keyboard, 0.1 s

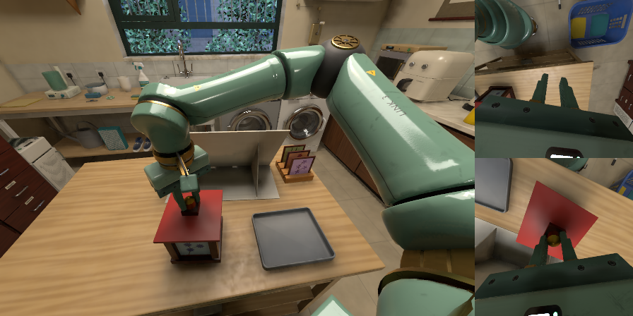R -112 315 243, 0 100 0, -74 0 -67, 25. L -424 227 -26, 1 100 1, -98 0 20, 24. Base. Head -31 38. Camera 502, 0 62 79, 100 0 0

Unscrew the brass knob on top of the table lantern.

R> q3 z15
